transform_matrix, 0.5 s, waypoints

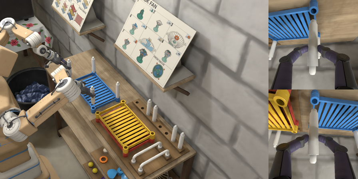R 526 -88 164, 67 6 -74, -9 100 0, 16, tips 0 -16 145, 0 17 145. L 523 212 166, 66 -10 -74, 12 99 -2, 16, tips 0 16 145, 0 -17 146. Base. Camera -132 -1371 1528, 44 59 -68, 82 -57 4
right matrix: -0.741 -0.092 0.666 0.526 -0.068 0.996 0.061 -0.088 -0.669 0.000 -0.744 0.164; gripper: 0.016; thumb: 0.000 -0.016 0.145; index: 0.000 0.017 0.145
left matrix: -0.738 0.115 0.665 0.523 0.069 0.993 -0.095 0.212 -0.671 -0.024 -0.741 0.166; gripper: 0.016; thumb: 0.000 0.016 0.145; index: 0.000 -0.017 0.146
base: 0.000 0.000 0.000

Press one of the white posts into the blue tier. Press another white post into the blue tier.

right matrix: -0.741 -0.100 0.664 0.526 -0.067 0.995 0.075 -0.089 -0.668 0.011 -0.744 0.135; gripper: 0.002; thumb: 0.000 0.013 0.128; index: 0.000 -0.025 0.118
left matrix: -0.739 0.107 0.665 0.522 0.054 0.994 -0.100 0.212 -0.671 -0.038 -0.740 0.134; gripper: 0.001; thumb: 0.000 -0.013 0.129; index: 0.000 0.027 0.116
